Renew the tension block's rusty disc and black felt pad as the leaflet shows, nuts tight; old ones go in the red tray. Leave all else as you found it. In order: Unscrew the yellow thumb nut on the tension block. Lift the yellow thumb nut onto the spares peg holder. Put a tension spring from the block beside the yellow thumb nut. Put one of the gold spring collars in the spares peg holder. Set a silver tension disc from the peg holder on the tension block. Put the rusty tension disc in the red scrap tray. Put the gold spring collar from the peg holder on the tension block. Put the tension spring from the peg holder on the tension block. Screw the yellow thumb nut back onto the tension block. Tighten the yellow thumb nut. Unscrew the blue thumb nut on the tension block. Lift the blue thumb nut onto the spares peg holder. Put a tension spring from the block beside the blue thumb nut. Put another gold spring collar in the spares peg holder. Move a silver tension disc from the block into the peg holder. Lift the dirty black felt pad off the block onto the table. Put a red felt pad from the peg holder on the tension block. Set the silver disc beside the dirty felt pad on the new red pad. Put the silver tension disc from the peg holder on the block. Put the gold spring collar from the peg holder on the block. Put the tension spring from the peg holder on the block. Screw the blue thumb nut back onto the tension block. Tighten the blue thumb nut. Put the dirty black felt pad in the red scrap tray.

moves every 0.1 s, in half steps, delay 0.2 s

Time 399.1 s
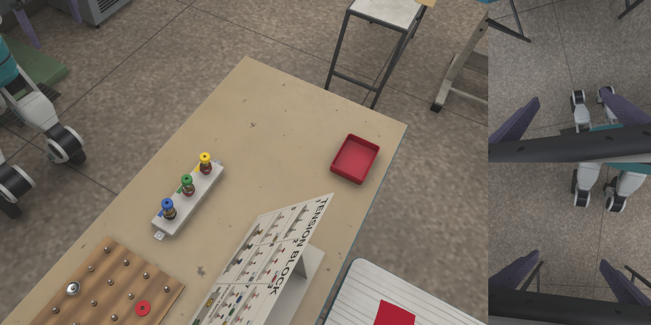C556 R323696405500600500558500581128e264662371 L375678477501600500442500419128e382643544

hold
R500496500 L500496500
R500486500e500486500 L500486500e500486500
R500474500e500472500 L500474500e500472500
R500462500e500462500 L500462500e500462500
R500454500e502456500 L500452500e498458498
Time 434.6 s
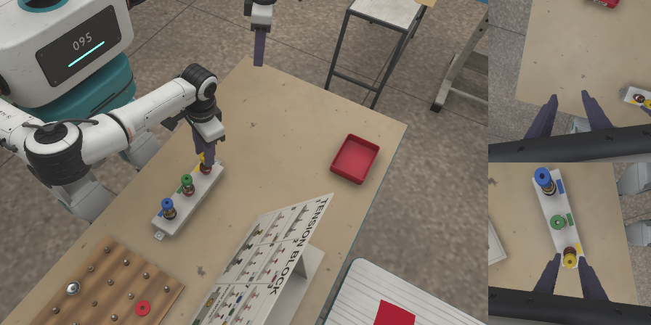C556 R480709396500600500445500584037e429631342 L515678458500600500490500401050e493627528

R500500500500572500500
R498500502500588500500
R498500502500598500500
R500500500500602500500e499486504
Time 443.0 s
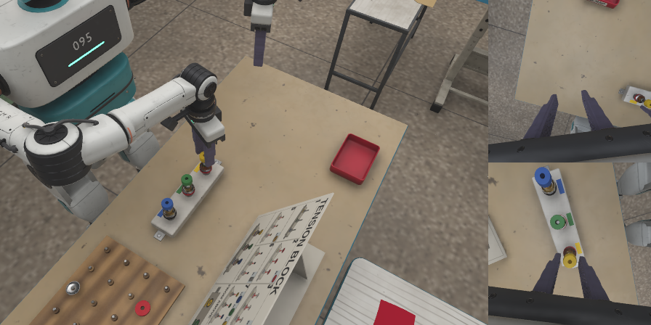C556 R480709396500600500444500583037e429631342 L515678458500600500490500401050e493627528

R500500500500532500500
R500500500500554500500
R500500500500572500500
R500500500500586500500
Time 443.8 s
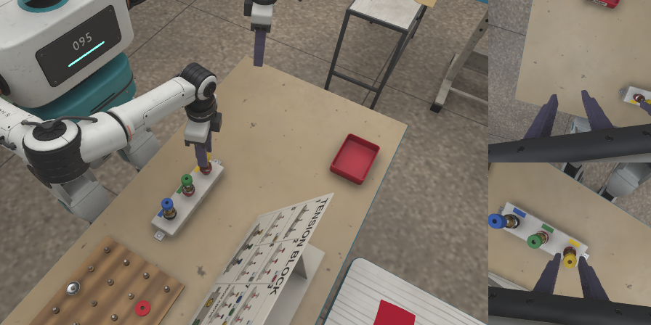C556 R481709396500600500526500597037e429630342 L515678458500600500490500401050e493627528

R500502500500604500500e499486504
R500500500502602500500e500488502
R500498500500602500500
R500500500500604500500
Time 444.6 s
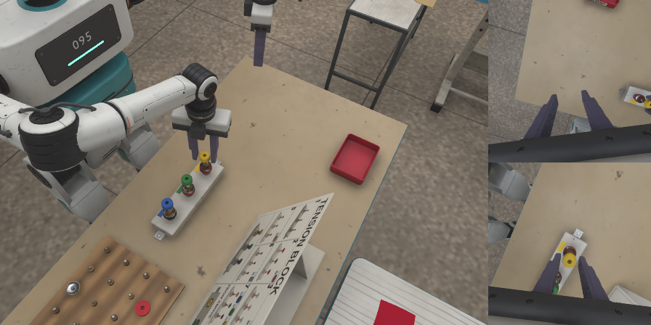C556 R481709395500600500596500473037e429624344 L515678458500600500490500401050e493627528

R500500500500602500500e498478510
R500498502500602500500
R500498500500604500500
R500502500500604500500
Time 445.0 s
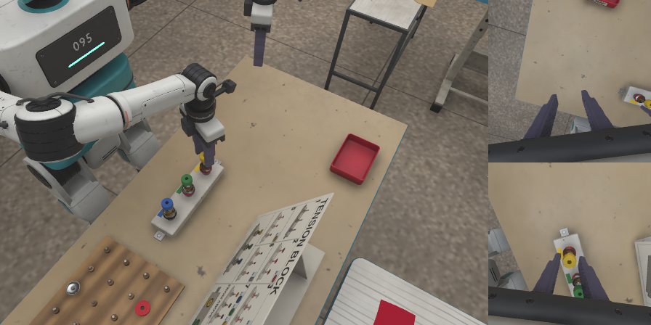C556 R481709395500600500548500413037e429621345 L515678458501600500490500401050e493627528

R500502500500604500500
R500500500500604500500
R500498500500602500500e499474516
R502500500500602500500
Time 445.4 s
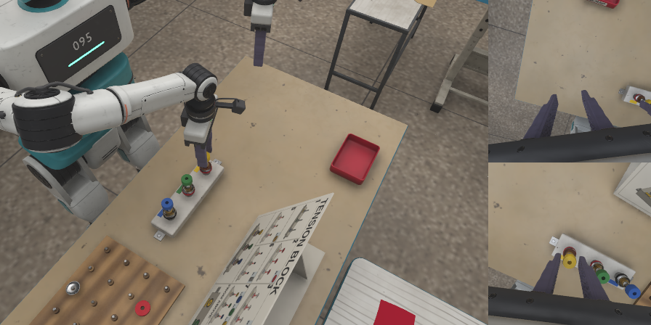C556 R481709395500600500471500404037e429617347 L515678458500600500490500401050e493627528

R500500500500604500500
R500500500500604500500
R500500500500604500500
R500500500500604500500
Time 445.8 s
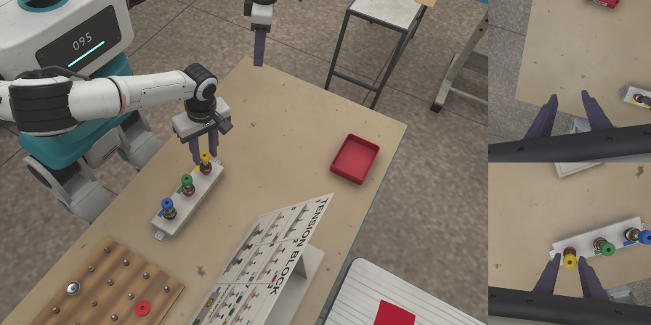C556 R480709395500600500412500453037e428612351 L515678458500600500490500401050e493627528

R500500502500600500500
R500500500500592500500
R500500500500580500500
R500500500500560502500
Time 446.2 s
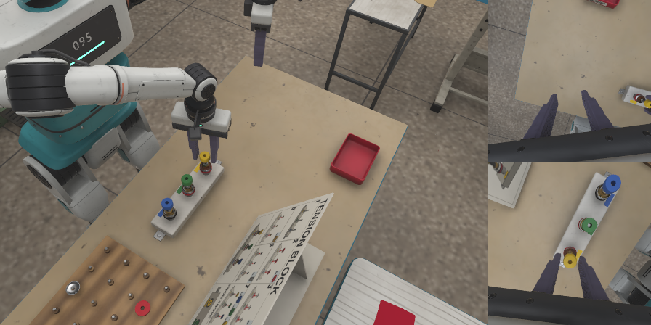C556 R480709396500600500404500528037e428607355 L515678458500600500490500401050e493627528

R500500500500540502500
R498500500500522500500
hold
R500500500
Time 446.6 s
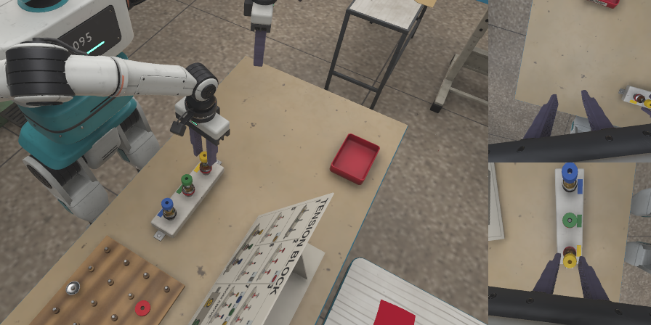C556 R480709396500600500423500564037e428604358 L515678458500600500490500401050e493627528

R500500500500498500478
hold
R500500500
hold
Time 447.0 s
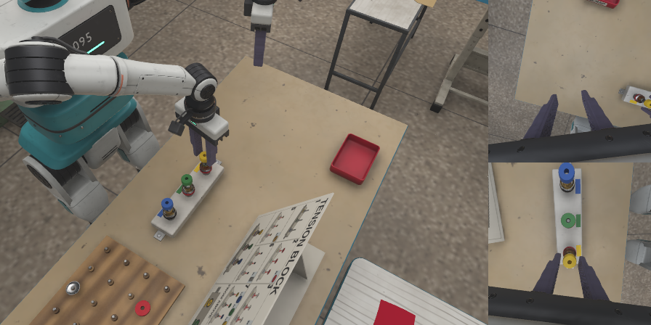C556 R480709396500600500424500565037e428603359 L515678458500600500490500401050e493627528

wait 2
R500500500500498500500
R500500500500486500500
R500500500500468500500
R500500500500446500500
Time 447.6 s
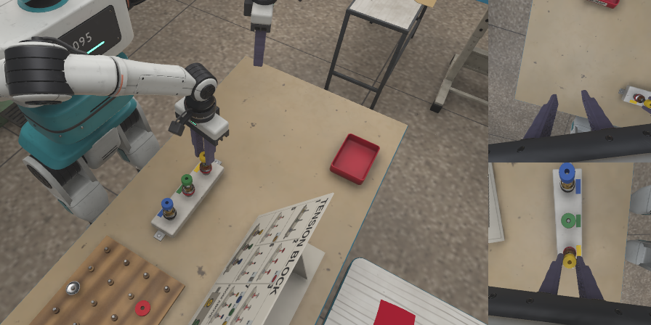C556 R480709396500600500424500564027e427604359 L515678458500600500490500401050e493627528

R500500500500428500500
R500500500500414500500
R500500500500402500500
R500500500500398500500
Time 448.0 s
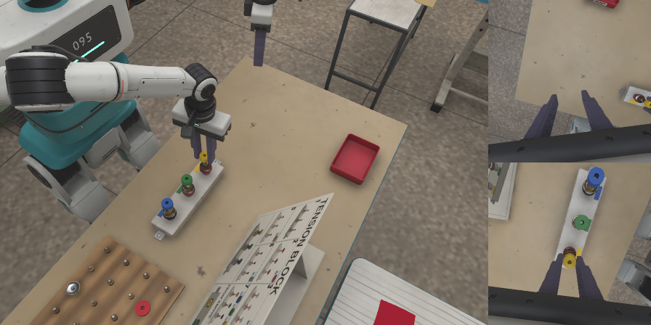C556 R480709396500600500405500531027e428606356 L515678458500600500490500401050e493627528

R500498500500398500500
R500498500500396500500
R500498498500396500500
R500498498500396500500
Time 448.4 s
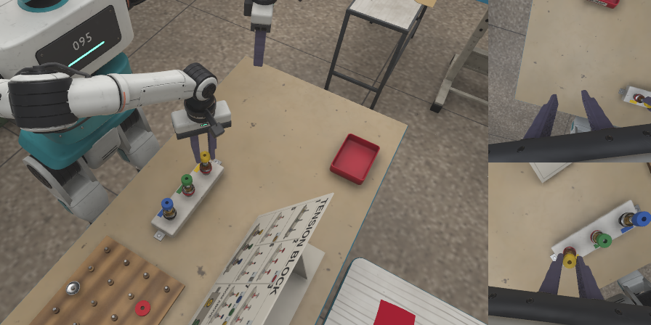C556 R480709395500600500410500457027e428611351 L515678458500600500490500401050e493627528

R500500500500396500500
R500500500500398500500e500516492
R500500500500398500500e500514492
R500500500500396500500e500516490
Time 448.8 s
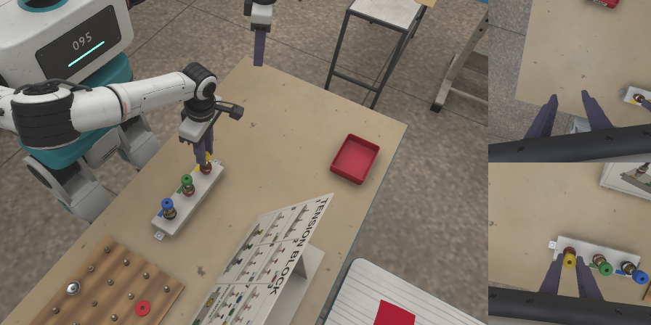C556 R481708395500600500468500405027e429616348 L515678458501600500490500401050e493627528

R500500500500396500500e502518490
R500500500500396502500e502518492
R500500500500396502500e501518494
R500502500502398500500e499516494
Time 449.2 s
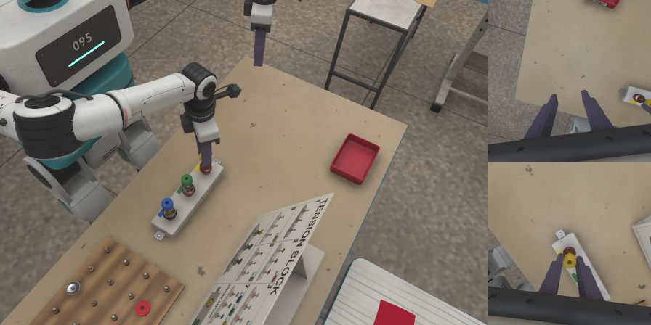C556 R481708395500600500545499411027e429620346 L514678458501600500490500401050e493627528

R500500500502398500500
R500498500500396500500
R500500500500396500500
R500500500500396500500
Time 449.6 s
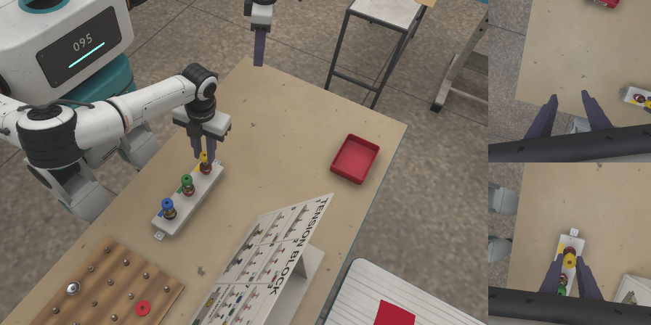C556 R481708395500600500595500469027e429624344 L515678458501600500490500401050e493628528

R500500500500396500500
R500500500500396500500
R500500502500398500500
R500500500500398500500e502504500
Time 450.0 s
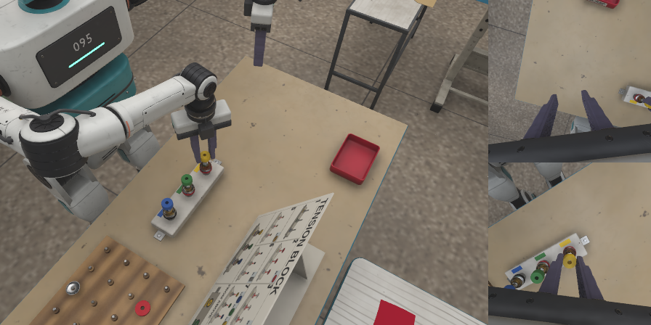C556 R481708396500600500589500546027e429627343 L515678458501600500490500401050e494628528

R500500500500396500500
R500500500500396500500
R500500500500398500500
R500500500500408500500
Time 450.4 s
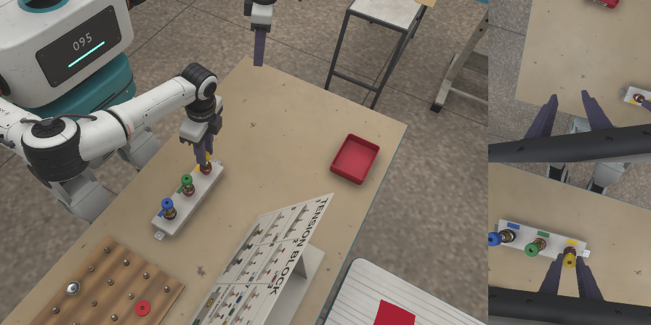C556 R481708396500600500530500596027e429629342 L514678458500600500490500401050e494627528

R500500500500420500500
R500500500500440500500
R500500498498458500500
R500500498498478500500
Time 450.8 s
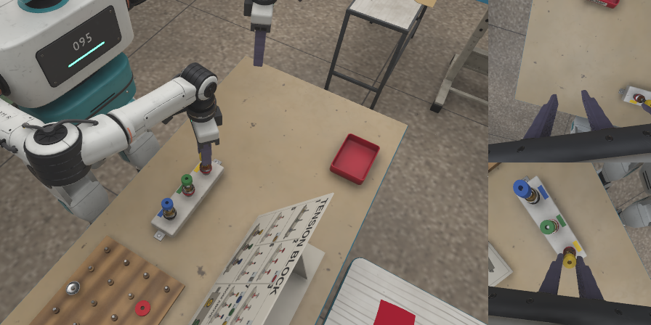C556 R480708396500600500461499592027e429632342 L514678458500600500490500401050e494627528

hold
hold
R500494500
R500488498
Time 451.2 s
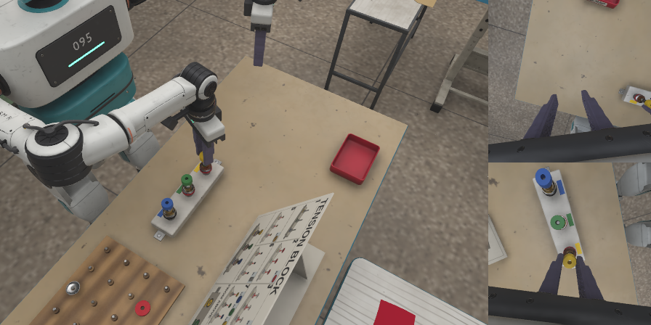C556 R480708396500600500443500582027e429632342 L515678458500600500490500401050e493627528

R500480500
R500472498
R498468491500506500500
R493468484502514500500
